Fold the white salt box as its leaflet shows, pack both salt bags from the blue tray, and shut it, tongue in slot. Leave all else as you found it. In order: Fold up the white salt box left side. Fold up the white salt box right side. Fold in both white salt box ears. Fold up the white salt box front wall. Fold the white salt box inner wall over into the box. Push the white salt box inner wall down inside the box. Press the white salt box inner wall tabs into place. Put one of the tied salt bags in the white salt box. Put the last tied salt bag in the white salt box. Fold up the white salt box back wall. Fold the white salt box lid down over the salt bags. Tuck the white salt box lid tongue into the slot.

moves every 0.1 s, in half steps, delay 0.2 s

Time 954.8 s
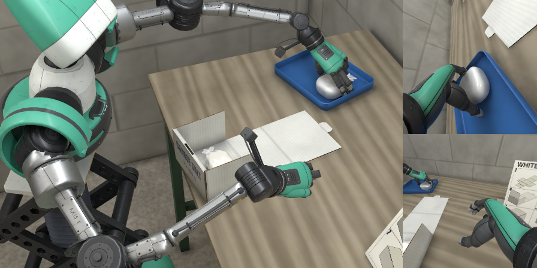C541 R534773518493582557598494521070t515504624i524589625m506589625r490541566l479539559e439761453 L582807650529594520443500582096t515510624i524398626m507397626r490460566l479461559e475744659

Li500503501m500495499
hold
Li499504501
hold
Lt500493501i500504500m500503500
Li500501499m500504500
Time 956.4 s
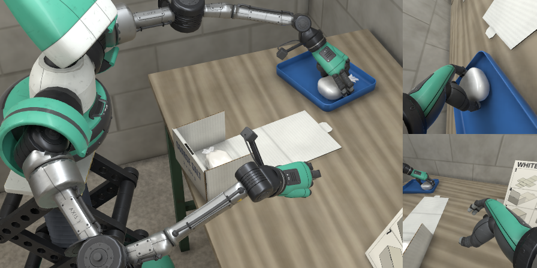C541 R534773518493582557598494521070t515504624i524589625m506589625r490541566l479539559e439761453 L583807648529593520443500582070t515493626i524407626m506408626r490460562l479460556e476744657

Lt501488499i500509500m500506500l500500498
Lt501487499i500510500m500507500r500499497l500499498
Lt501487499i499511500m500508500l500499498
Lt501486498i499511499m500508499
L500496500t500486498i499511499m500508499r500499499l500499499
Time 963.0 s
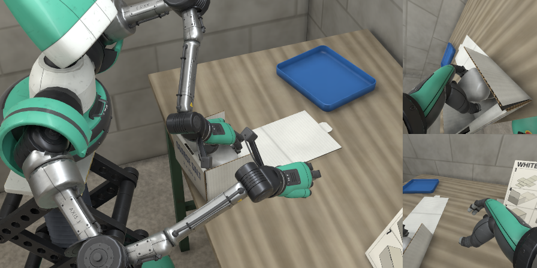C541 R534773518493582557598494521070t515504624i524589625m506589625r490541566l479539559e439761453 L495797567486593533407500462073t515497624i524409625m506410625r490460566l478461559e479708615

R508502494506506495500 L501478502m500496500
R515502489511512490500 L501460502
R523502482515520486500 L500436500e485466514
R530502479521524483500t500497500i500503500m500503500 L500418496500502500500t500497500i500504500m500503500e480458518
R535500472525528479500t500493500i500507500m500507500 L500422491496510500500t500492500i500506500m500505500e481462525
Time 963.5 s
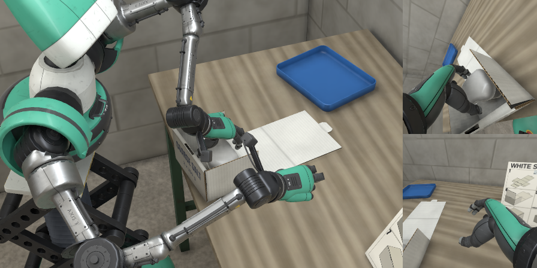C541 R537774517501578562598488514070t515504624i524589625m506589625r490541566l479539559e437762453 L495791567486594533407500462085t515504624i524403625m506403625r490460566l479461559e478706616

R538502468526532476500t500498500i500502500m500502500 L502438486488520499500i500508500m500507500
R542506467528534475500t500495500i500505500m500505500 L504464476477536498500t500490500i500511500m500511500
R544508466530536475500i500503500 L505486469470550497500t500488500i500513500m500512500
R544506468530536475500t500492499i499506500m500509500 L506498466465554497500t500489500i500513500m500512500
R541504474528532475500t500491499i500509499m500510501 L506502466465552497500t500490500i500507500m500511500
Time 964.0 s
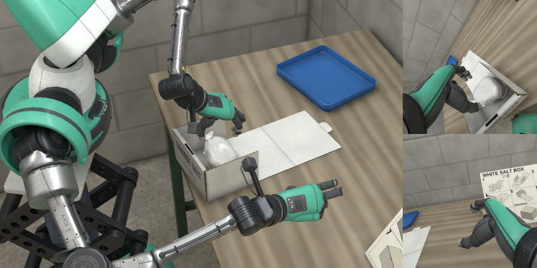C541 R549774508535558574593468481083t515498624i524596626m506596625r490541566l479539559e430767452 L496775562494597523402498483063t515493624i524415625m506414625r490460566l479461559e474698625

R531504481522524481500i500507499m500508500 L504502471472542498500t500492500i500505500m500505500e498518556
R520506486515516489500i500504499m500503500 L502500481482528500500t500498500i500503500m500504500
R509504491508510494500 L502500490491514500500t500497500
R504502498 Lt500497500i500502500m500503500
Lt500499500i500501500m500501500
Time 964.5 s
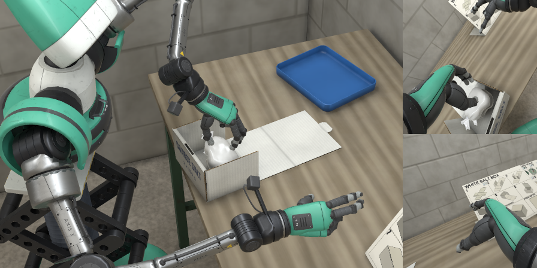C541 R558774503560535572579460454096t515488623i524606624m506606625r490541566l479539559e429780459 L498775554500600501402500521039t515481624i524427625m506426625r490460566l479461559e474702640

Lt500499500
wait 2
B499499503
B497494512
L497500499 B494486525
B490479539
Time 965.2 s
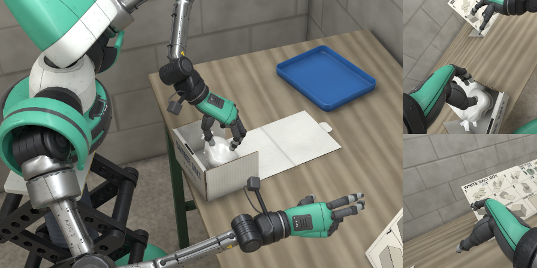C541 R558774503560534572579460453096t515488623i524606624m506606625r490541566l479539559e429782461 L498776554500600500402500521035t515478625i524428625m506428625r490460566l479461559e473702641

B487473550
B486468559
B484463567
B483461572
B483460574
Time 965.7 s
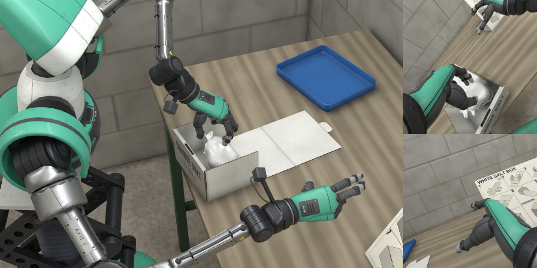C541 R560774518548534581585460466096t515488623i524606624m506606625r490541566l479539559e439782456 L492775558500600500400500505035t515478625i524428625m506428625r490460566l479461559e455702641

B483459574
B483461572
B484465566
B486469557
B488474548
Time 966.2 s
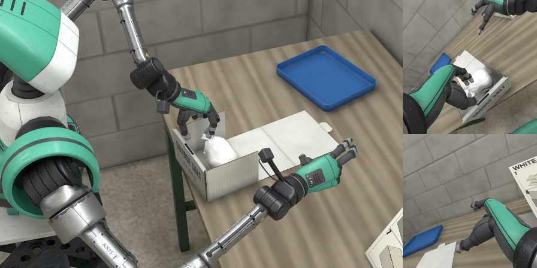C541 R558774543524534591591460491096t515488623i524606624m506606625r490541566l479539559e459782451 L482776564500600500403500478035t515478625i524428625m506428625r490460566l479461559e423702633

B491480536
B494488523
hold
hold
hold
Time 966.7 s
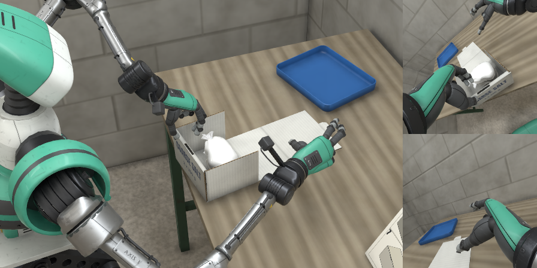C541 R554774557509534594592460505096t515488623i524606624m506606625r490541566l479539559e471782451 L475775565500600500407500462035t515478625i524428625m506428625r490460566l479461559e406702625

hold
hold
R505512497 L500510496
R512528501 L498526496t500497500i500502500m500503500
R516546501 L499540494500502500500t500496500i500501500m500502500
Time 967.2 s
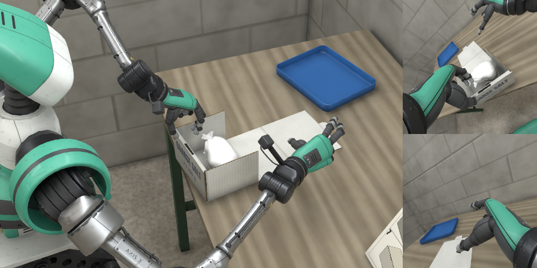C541 R554774558509534594592460506096t515488623i524606624m506606625r490541566l479539559e471782451 L475776566500600500408500462035t515478625i524428625m506428625r490460566l479461559e406702625

R517558498500502500500 L500548491t501492498i500503499m500504499r500500497l500500498
R517556494 L502548490t500496500i500504500m500504500r500500501l500501500
R515548495500502500500 L502546495t500497500m500504500r500500501l500500501e519516493
R515540495 L501540497i500503501m500504501e516512492
R514536498 L499534498t500497500i500504500m500505500
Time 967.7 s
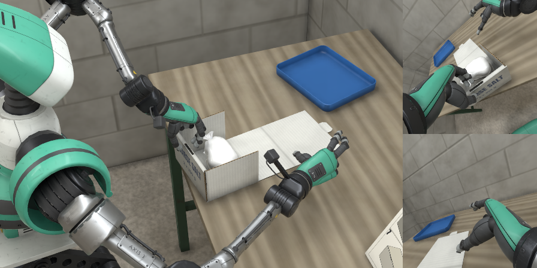C541 R558787558510534594592460505096t515488623i524606624m506606625r490541566l479539559e474778450 L475786564500600500407500463025t516472624i524431625m506432625r490460565l479461558e411707623

R511522499 L500524500t500497500i500505500m500505500
R504510500 L501516502t500497500i500505500m500505500
L500514500t500497500i500505500
L501514502t500497500i500504500m500502500
L504514505t500499499i500501499m500502499
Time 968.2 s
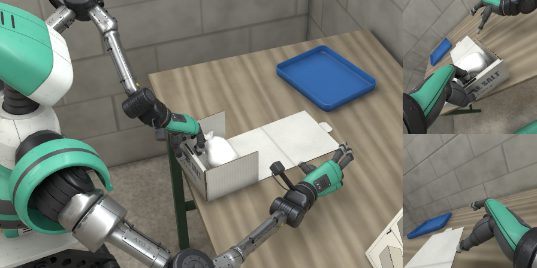C541 R561794557510534593592460504096t515488623i524606624m506606625r490541566l479539559e478773452 L476794564500600500407501463015t515469624i524438625m506440625r490460564l479461560e414710622

L510516506t500495498i499502499m500503498r500500502l500500499
R503502501 L516514510t500490497i499503499m500505498r500499499l501500497
L519514511t501488497r500499498
R502504504 L519512511500500496500i500502499r500499498l501499497
R501508506 L508510507503500492500r500499498
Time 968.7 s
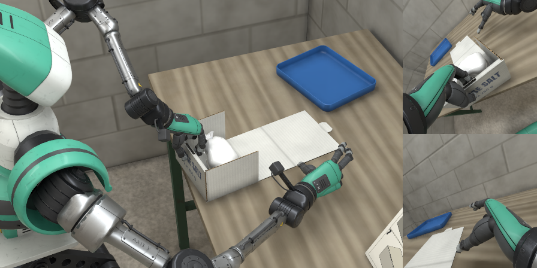C541 R560794557510534593592460504096t515488623i524606624m506606625r490541566l479539559e478773452 L477794564500600501407500463011t515470624i523443624m506444624r490460561l479461558e414711622

R498514510 L497510504506500488500r500499498l500500498
R497518512 L492510502508500485500t500488497r500499498l500500498e505498496
R498520510 L491512500507498483500l500500498e510500489
R500522509 L488512499507498483500i500501500l500499498e512504488
R500520509 L486514498507498483500l500499498e513506489
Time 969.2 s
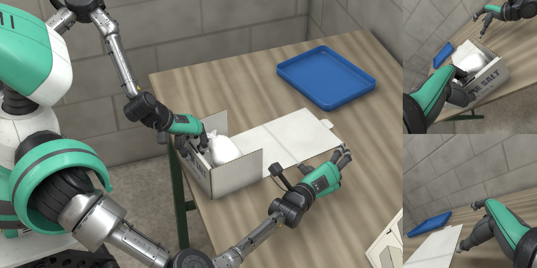C541 R560797559510534593592460504096t515488623i524606624m506606625r490541566l479539559e478775453 L479795565508600505407509464008t516468624i523444624m506446623r490456557l479460554e415711622

R499516507 L486514498506498484500r500501499l500499498e514506487
R497510504 L488514499504498489500e512510492
R497504504 L494514501e508506494
L496514502501500497500e505506497
hold
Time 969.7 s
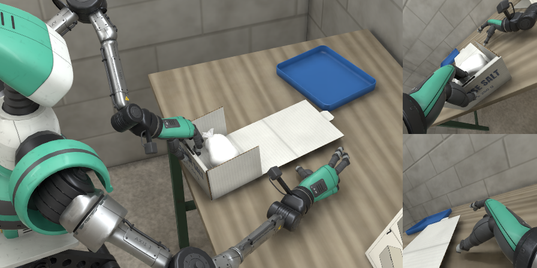C541 R559801561510534593592460504096t515488623i524606624m506606625r490541566l479539559e477776456 L477794564521597511409523465008t516468624i523444624m506446624r490456556l478459552e417710619

L499512503499498498500
hold
hold
hold
R503502501
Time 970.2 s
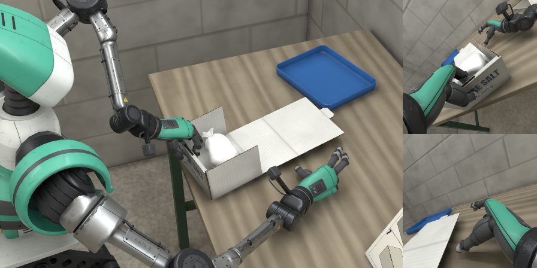C541 R559802561510534593592460504096t515488623i524606624m506606625r490541566l479539559e477777455 L476795564521597511409524465008t516468624i523444624m506446624r490456556l478459551e417710619

R504502503
hold
hold
hold
R496504506498500501500
